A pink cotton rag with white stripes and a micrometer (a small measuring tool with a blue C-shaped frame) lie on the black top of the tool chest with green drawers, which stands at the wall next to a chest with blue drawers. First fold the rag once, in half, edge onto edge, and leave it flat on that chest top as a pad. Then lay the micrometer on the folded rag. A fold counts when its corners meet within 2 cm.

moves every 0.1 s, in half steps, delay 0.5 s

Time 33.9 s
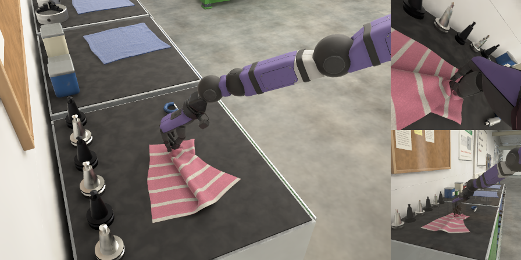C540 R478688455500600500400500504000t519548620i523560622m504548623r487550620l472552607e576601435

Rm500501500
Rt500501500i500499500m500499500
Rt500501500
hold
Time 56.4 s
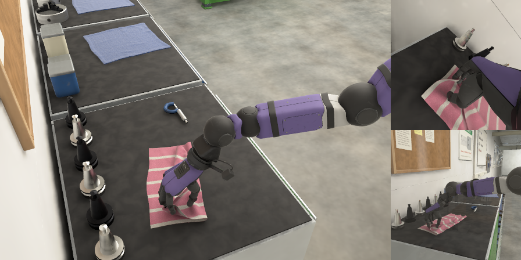C540 R484687397500600501408500462033t515523622i521571623m504571623r487570619l472571608e588620413

Rt500500501
R500496500t500492501i500508501m500509501r500508500l500508499
R503484500i500508500m500510500
R504472501t500494500m500510500
R507462501m500503500
R507458501m500499500
R507456501
R504464501
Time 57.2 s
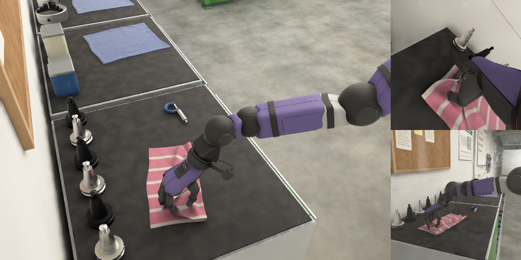C540 R485687397500600501408500462038t515521622i521574623m504574623r487575619l472577607e589620413

R503480500
hold
hold
R500500500m500499500
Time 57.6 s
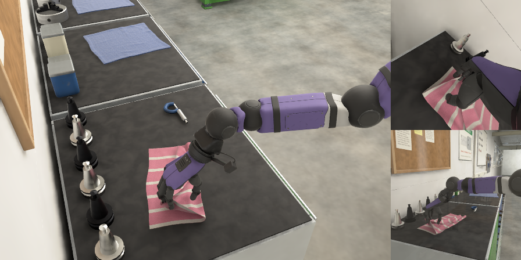C540 R486679397500600501408500462046t515517622i521578623m504579623r487578619l472580607e591622413

hold
hold
R517496499500504500500
R538490496497508500500m501499500
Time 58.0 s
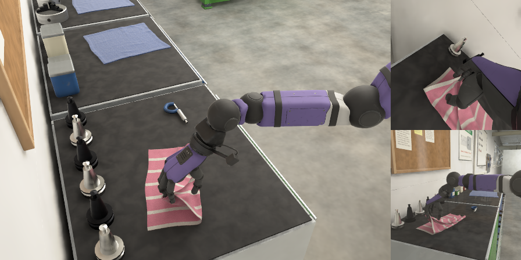C540 R487675397500600501408500462046t515517622i521578623m504578623r487578619l472580607e591622413

R556490493497510500500
R556488496500512500500
R556494496500508500500
R557500499
R551510502
R544516501i500501501
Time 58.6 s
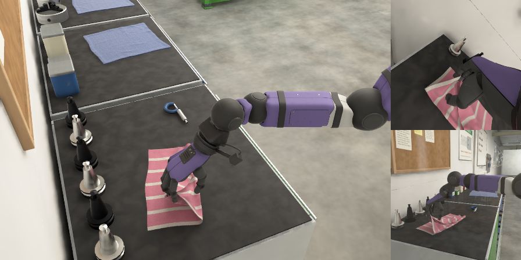C540 R491674397500600500406500465046t515517622i521578623m504578623r487578619l472580607e598627413

R531524501
R519528503
R507524501m499500500
hold
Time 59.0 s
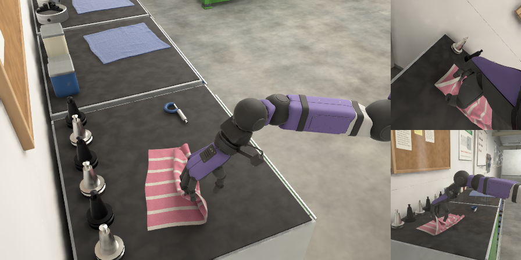C540 R503673396499600500405499469045t515517622i521578623m504578623r487578619l472580607e609633412

Ri499499499
Ri500499499
hold
R494500500
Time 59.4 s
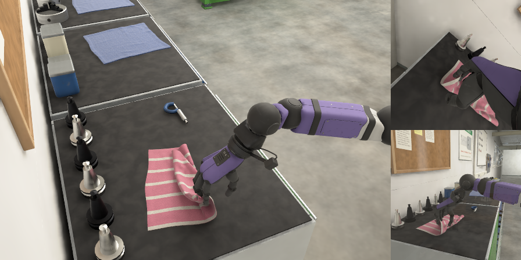C540 R508678396500600500405500469046t515517622i521579624m504578623r487578619l472580607e614635412

R477504499500502500500
R463508497
R456510496
R459514499
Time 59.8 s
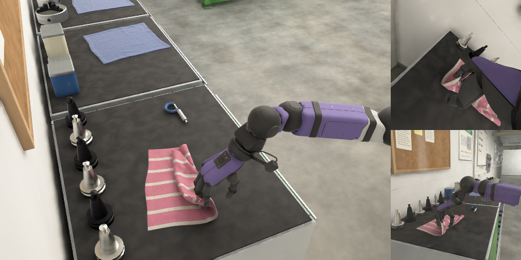C540 R509679396500600500405500469045t515517622i521578623m503578623r487578619l472580607e614635412

R459518499
R463522497
R470528498
R479528497
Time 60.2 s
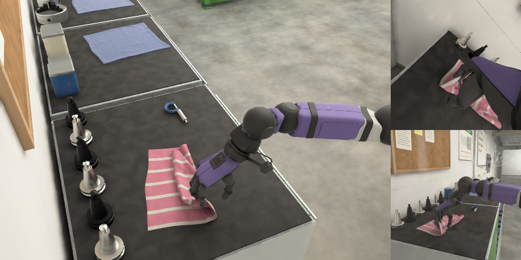C540 R504680396500600499405500470045t515517622i521578623m503578623r487578619l472580607e609633411

R490518499
hold
hold
hold
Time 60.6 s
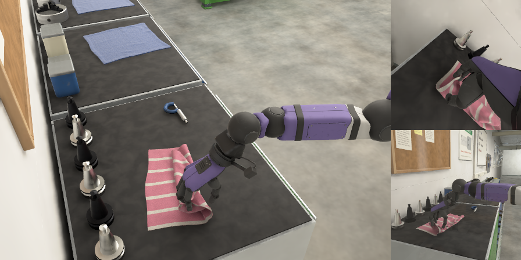C540 R496684396500600499405500470045t515517622i521578623m503578623r487578619l472580607e602629411

Ri500505500
Ri500512500
Ri500519498
Ri500519497
